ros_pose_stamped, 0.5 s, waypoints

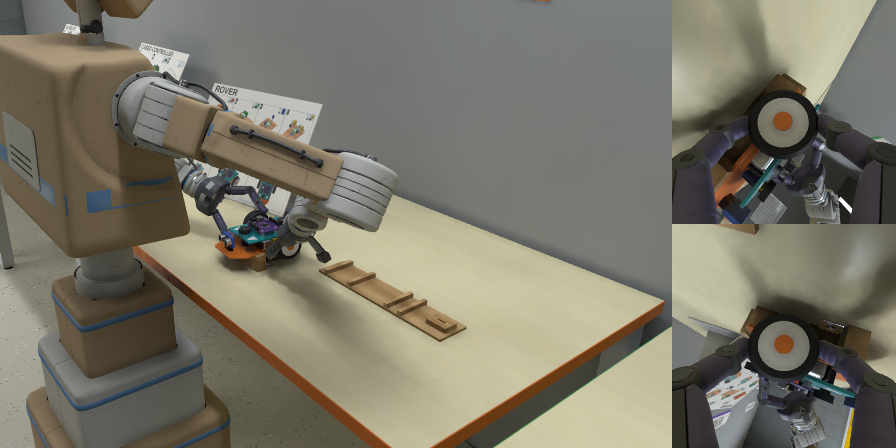R 339 -124 51, 27 72 -64, -94 5 -34, 52, tips 0 -35 145, 0 34 146. L 348 24 50, 47 -77 -44, 64 -4 77, 52, tips 0 34 145, 0 -35 146. Base. Camera -368 -1156 613, 58 72 -38, 78 -63 1
right_pose: {position: {x: 0.3390, y: -0.1236, z: 0.0506}, orientation: {x: -0.669, y: 0.609, z: 0.160, w: 0.396}}
right_gripper: {position: 0.0521}
right_thumb: {thumb_x: 0.0000, thumb_y: -0.0349, thumb_z: 0.1452}
right_index: {index_x: 0.0000, index_y: 0.0338, index_z: 0.1458}
left_pose: {position: {x: 0.3475, y: 0.0239, z: 0.0502}, orientation: {x: 0.722, y: 0.444, z: 0.000, w: 0.531}}
left_gripper: {position: 0.0520}
left_thumb: {thumb_x: 0.0000, thumb_y: 0.0341, thumb_z: 0.1452}
left_index: {index_x: 0.0000, index_y: -0.0345, index_z: 0.1461}
base: {forward: 0.0000, left: 0.0000, turn_left: 0.000}

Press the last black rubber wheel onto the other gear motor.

right_pose: {position: {x: 0.3492, y: -0.1212, z: 0.0512}, orientation: {x: -0.690, y: 0.585, z: 0.173, w: 0.390}}
right_gripper: {position: 0.0371}
right_thumb: {thumb_x: 0.0000, thumb_y: -0.0099, thumb_z: 0.1382}
right_index: {index_x: 0.0000, index_y: -0.0032, index_z: 0.1328}
left_pose: {position: {x: 0.3473, y: 0.0269, z: 0.0498}, orientation: {x: 0.706, y: 0.469, z: 0.018, w: 0.530}}
left_gripper: {position: 0.0371}
left_thumb: {thumb_x: 0.0000, thumb_y: 0.0101, thumb_z: 0.1382}
left_index: {index_x: 0.0000, index_y: 0.0025, index_z: 0.1331}
base: {forward: 0.0000, left: -0.0001, turn_left: 0.000}
